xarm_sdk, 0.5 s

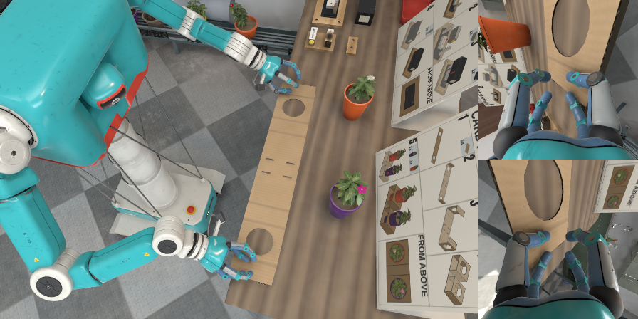R 556 -325 28, 82 -1 -57, 40 -71 58, 36, tips 0 -25 123, 24 0 123, 0 25 123, -25 0 123. L 558 268 28, 82 -1 -57, -41 -70 -58, 36, tips 0 25 123, 24 0 123, 0 -24 123, -25 0 123. Base. Camera 647 -459 883, -19 43 -88, 96 26 -8
right.set_servo_cartesian([555.5, -324.7, 27.7, 134.5, -35.5, 59.9])
right.set_gripper_position(245)
right.move_thumb(0.0, -25.0, 123.1)
right.move_index(24.4, 0.0, 122.6)
right.move_middle(0.0, 24.8, 122.9)
right.move_ring(-24.6, 0.0, 122.5)
left.set_servo_cartesian([558.1, 268.1, 27.6, -134.4, -35.5, -60.8])
left.set_gripper_position(242)
left.move_thumb(0.0, 25.0, 122.9)
left.move_index(24.3, 0.0, 123.3)
left.move_middle(0.0, -24.3, 123.3)
left.move_ring(-24.9, 0.0, 122.8)
base.move(0.0, 0.0, 0.0)

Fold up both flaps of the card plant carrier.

right.set_servo_cartesian([552.6, -325.5, 22.8, 134.8, -35.4, 59.6])
right.set_gripper_position(259)
right.move_thumb(0.0, -27.1, 123.9)
right.move_index(24.7, 0.0, 122.7)
right.move_middle(0.0, 25.1, 123.0)
right.move_ring(-29.7, 0.0, 124.6)
left.set_servo_cartesian([554.7, 268.5, 23.7, -134.8, -35.5, -60.5])
left.set_gripper_position(261)
left.move_thumb(0.0, 27.0, 123.3)
left.move_index(24.6, 0.0, 123.4)
left.move_middle(0.0, -24.6, 123.4)
left.move_ring(-29.2, 0.0, 124.0)
